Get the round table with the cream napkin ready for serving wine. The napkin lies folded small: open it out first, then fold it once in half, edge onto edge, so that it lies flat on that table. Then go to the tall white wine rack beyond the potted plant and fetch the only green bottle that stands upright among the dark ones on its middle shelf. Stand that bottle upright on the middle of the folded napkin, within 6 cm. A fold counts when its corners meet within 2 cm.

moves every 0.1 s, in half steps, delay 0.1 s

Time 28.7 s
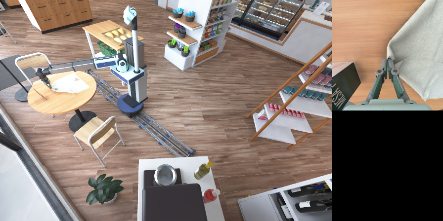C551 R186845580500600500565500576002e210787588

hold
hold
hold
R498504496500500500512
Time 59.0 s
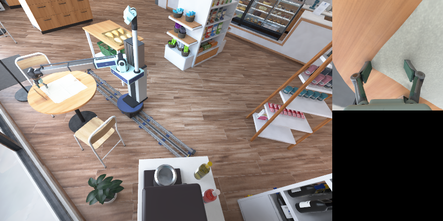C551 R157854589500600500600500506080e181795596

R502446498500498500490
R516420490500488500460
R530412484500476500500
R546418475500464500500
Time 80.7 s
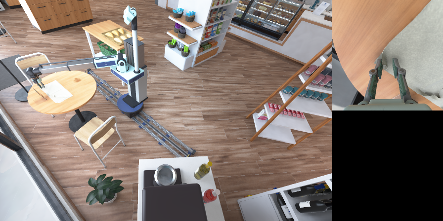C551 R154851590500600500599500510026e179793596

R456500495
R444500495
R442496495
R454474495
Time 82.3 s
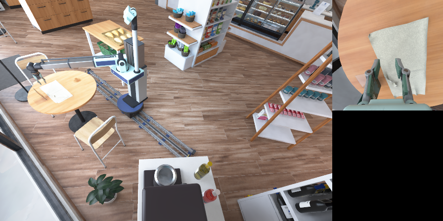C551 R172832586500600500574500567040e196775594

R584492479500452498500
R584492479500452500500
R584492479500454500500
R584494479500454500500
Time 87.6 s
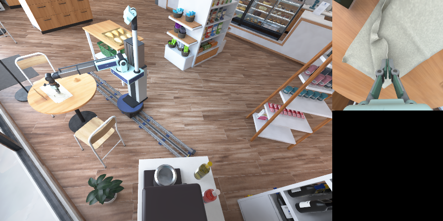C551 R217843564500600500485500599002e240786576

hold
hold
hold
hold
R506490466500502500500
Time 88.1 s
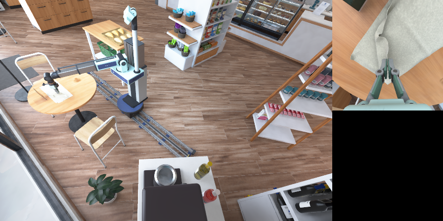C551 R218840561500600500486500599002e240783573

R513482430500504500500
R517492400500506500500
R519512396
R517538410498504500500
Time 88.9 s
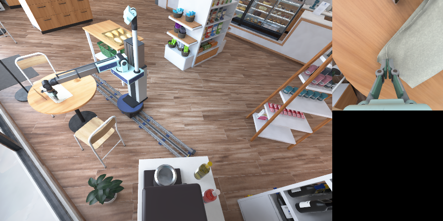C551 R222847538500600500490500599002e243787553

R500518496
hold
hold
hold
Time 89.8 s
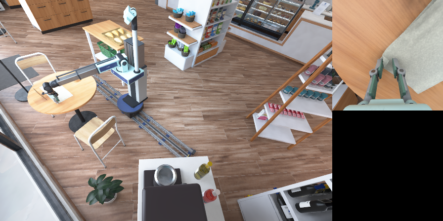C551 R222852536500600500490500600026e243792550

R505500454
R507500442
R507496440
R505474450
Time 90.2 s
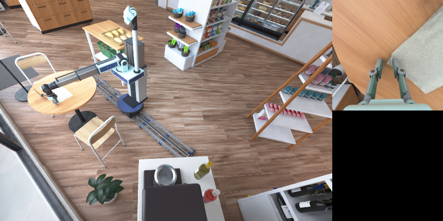C551 R223852528500600500490500600026e243792544

R504446468500500500540
R508416506498496508540
R512398540496490516540
R517392566494486522533
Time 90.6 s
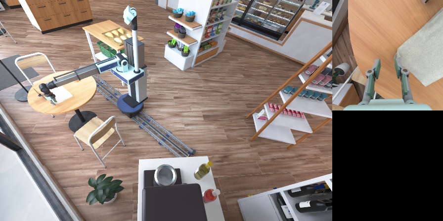C551 R224842524497600499489500599048e244786539

R521388576492484524500
R529394580492484524500
R537400584492484524500
R545406589492484524500
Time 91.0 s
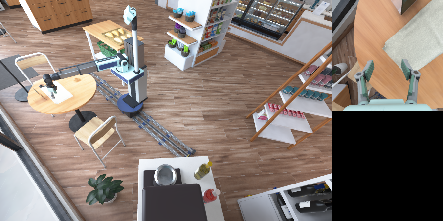C551 R228823537484599494480503598070e255770553

R551412593492484524500
R555416595492486524500
R557418595494486526500
R557418595494486526500
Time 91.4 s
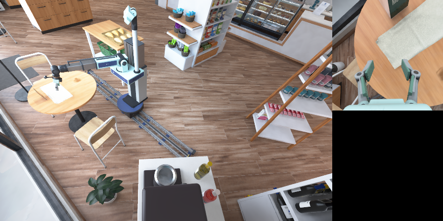C551 R237808553471595487470504595070e272758571

R557418597494484524500
R557418595492484524500
R557418595492484524500
R557418593492484524500
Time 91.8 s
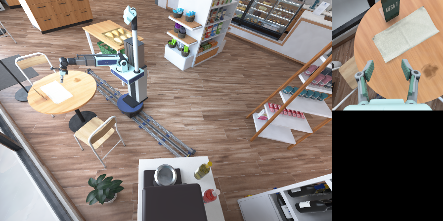C551 R247794569459589480461503592070e289749591

R557420593494486524500
R553424587494486524500
R545434577494488520500
R529456550496492514500
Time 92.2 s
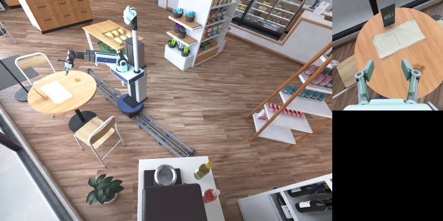C551 R256780584449581472453501588070e305742609

R514478524
hold
hold
hold
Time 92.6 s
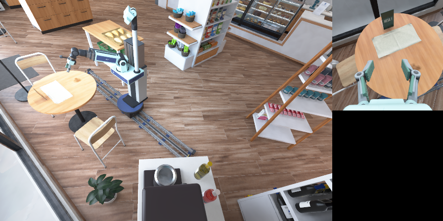C551 R259776589446579469450500587070e311740616

R484528480502506492460
R466554460504510484460
R451580439506514476460
R445590433508516472460
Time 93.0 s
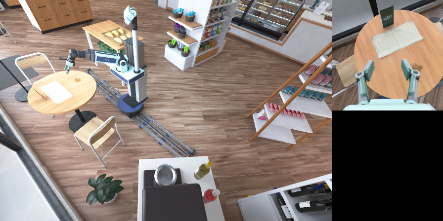C551 R256781585450582472454501589063e307742613

R443594429508518470461
R441596427508520470500
R443596427508520470500
R443596429508518472500
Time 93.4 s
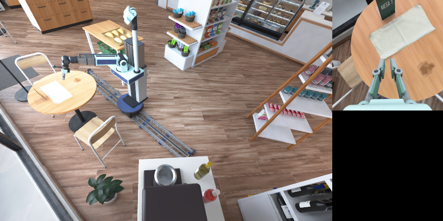C551 R246797573462591481464504593014e291749598

R443596427508518470500
R443596427508518470500
R443596427508520470500
R443594427508518472500
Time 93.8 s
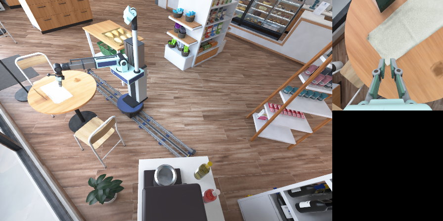C551 R236814561477597490475505597014e273760582

R443594427506518472500
R443596429506518472500
R449598435506516474500
R457600443506514478500
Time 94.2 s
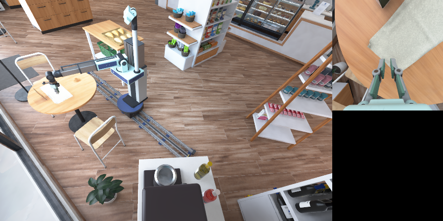C551 R225832547494600496488503599014e249776563

R472596458
R484588472
R494572482
R498554488500500500507
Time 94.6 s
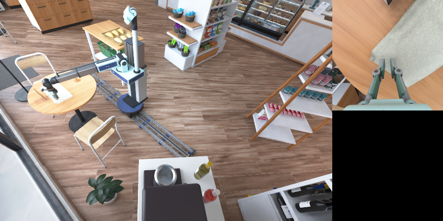C551 R221847541500600498492502600014e242786556

R498532490
R500516492500500500515
R502504490
R502502490500500500508
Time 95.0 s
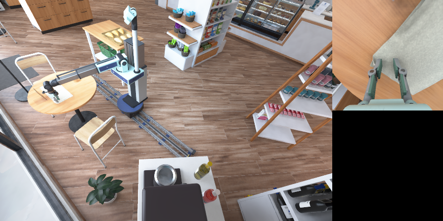C551 R221852540500600498492502600029e242793555

R500502488
R500502488502500500506
R500504488
R500504490500500500506
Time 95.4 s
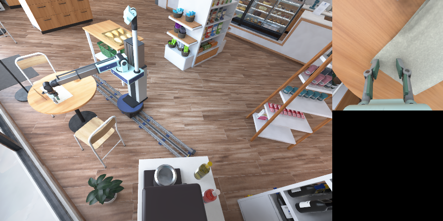C551 R221852538500600499492501600044e242793553

R500504490500500500500
R500502492
hold
R500502496502500500500
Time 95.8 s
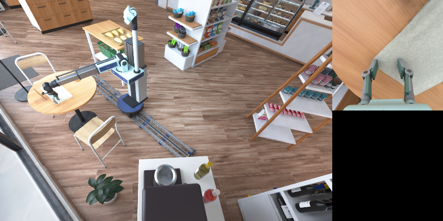C551 R221852536500600499492501600050e242793551

hold
hold
hold
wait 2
R502472500
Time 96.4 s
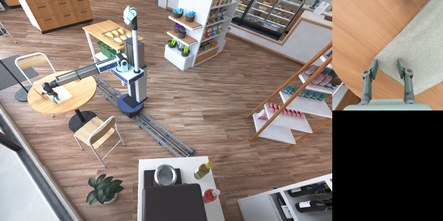C551 R221852536500600500492500600050e242793550

R504440502500500500520
R512410516498496506500
R522398532496492512500
R535398552494488518500
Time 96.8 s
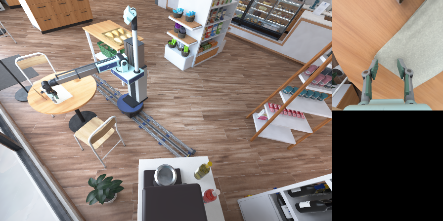C551 R222844536499600500491500600050e243786551

R545404565494486522500
R551410573494484524500
R551412575494484526500
R551410575492484526500
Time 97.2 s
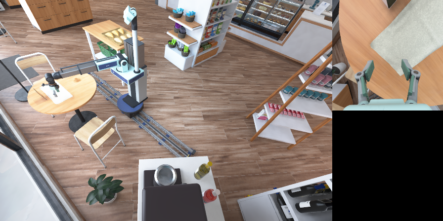C551 R230826548486599495482503598070e261769567

R551412575492484526500
R551412575492482526500
R553412575492482526500
R553412575492484526500
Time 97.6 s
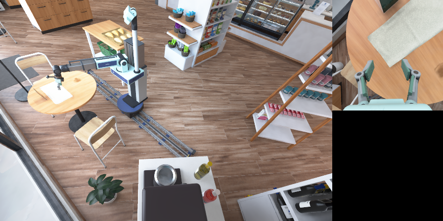C551 R239810561472595488472504596070e278758583

R553412575494484526500
R551412573494484526500
R551412573494484524500
R551412573492484524500
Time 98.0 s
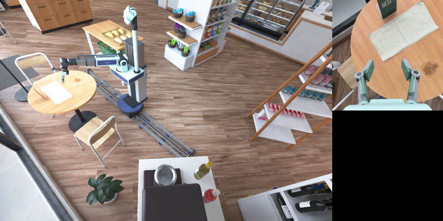C551 R247797572461590481463503593070e290751595

R551414573492484524500
R547418569492484524500
R541428558494486522500
R528452538
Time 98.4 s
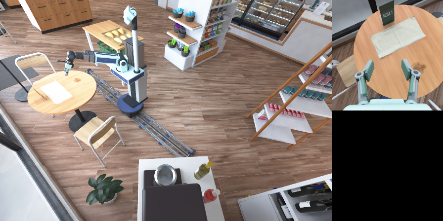C551 R255782584451583473454502589070e305743610

R514478518498496508500
hold
hold
hold
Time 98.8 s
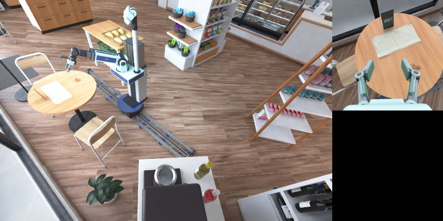C551 R259776589446579469451500587070e311740616

hold
B500501502
B500503505
B500505508
B500507511
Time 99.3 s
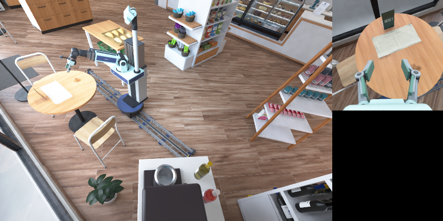C551 R260776588446579469450500587070e312740615

B500510514
B500512518
B501515521
B501517524
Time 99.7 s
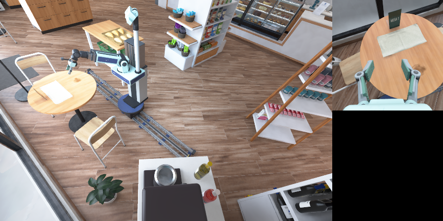C551 R267776578448579466446500584070e319740606

B501520527
B502522530
B503525533
B504528536
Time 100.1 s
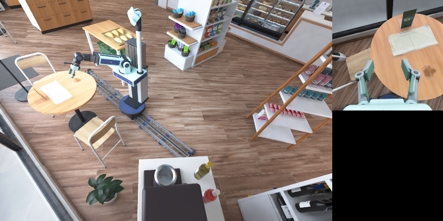C551 R279776563451579463440500580070e327740597

B505531539
B506534542
B508537544
B510540546
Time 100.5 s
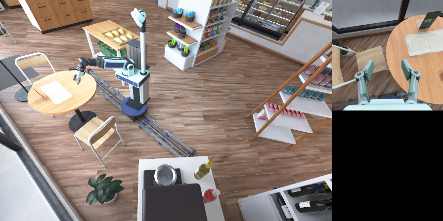C551 R301776540455579457431500572070e345740579

B512542548
B515545551
B517548553
B520551555
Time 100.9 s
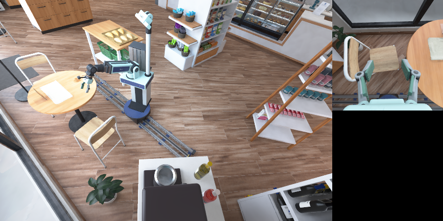C551 R332776512462579451421500562070e370740556

B524552557
B528553559
B532555560
B535556561
